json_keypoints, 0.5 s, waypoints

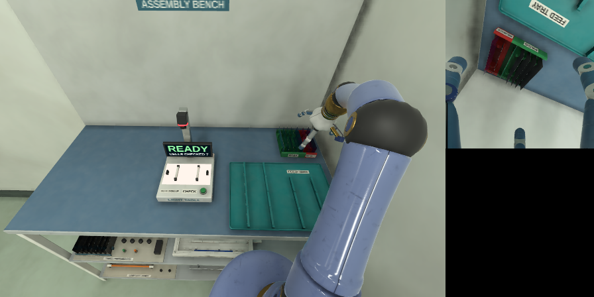R 639 -208 204, 42 -1 -91, 9 100 3, 142, tips 0 -82 147, 71 41 146, -71 41 146. Base. Head 0 46. Camera 21 151 738, 70 0 -72, 0 -100 0
{"arm": {"points": [588.8, -206.8, 313.2, 632.4, -288.4, 201.8, 646.5, -127.0, 207.0], "thumb": [0.0, -82.5, 146.7], "index": [71.3, 41.3, 146.1], "middle": [-71.4, 41.4, 146.2]}, "base": [0.0, 0.0, 0.000], "head": [0.000, 0.798]}

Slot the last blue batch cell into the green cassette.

{"done": true}
